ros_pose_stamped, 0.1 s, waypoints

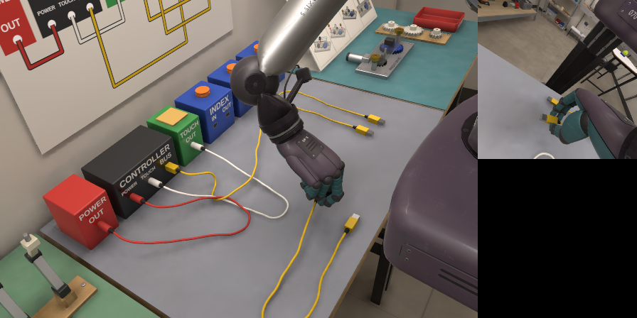R 327 -18 853, 4 -6 -100, -100 -7 -4, 9, tips 14 34 124, 24 57 126, 6 58 125, -10 43 56, -22 42 51. Base. Camera 43 451 1394, 55 -54 -64, -75 -66 -8
pose: {position: {x: 0.3270, y: -0.0181, z: 0.8534}, orientation: {x: 0.729, y: -0.683, z: 0.035, w: 0.005}}
gripper: {position: 0.0092}
thumb: {thumb_x: 0.0145, thumb_y: 0.0336, thumb_z: 0.1240}
index: {index_x: 0.0238, index_y: 0.0575, index_z: 0.1257}
middle: {middle_x: 0.0057, middle_y: 0.0580, middle_z: 0.1252}
ring: {ring_x: -0.0101, ring_y: 0.0428, ring_z: 0.0558}
little: {little_x: -0.0218, little_y: 0.0418, little_z: 0.0507}
base: {forward: 0.0000, left: 0.0000, turn_left: 0.000}

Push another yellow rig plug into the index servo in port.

pose: {position: {x: 0.4234, y: -0.0435, z: 0.8949}, orientation: {x: 0.880, y: -0.452, z: 0.141, w: -0.051}}
gripper: {position: 0.0000}
thumb: {thumb_x: 0.0156, thumb_y: 0.0444, thumb_z: 0.1210}
index: {index_x: 0.0223, index_y: 0.0507, index_z: 0.1226}
middle: {middle_x: 0.0056, middle_y: 0.0529, middle_z: 0.1227}
ring: {ring_x: -0.0106, ring_y: 0.0423, ring_z: 0.0562}
little: {little_x: -0.0211, little_y: 0.0410, little_z: 0.0513}
base: {forward: -0.0002, left: -0.0002, turn_left: 0.000}
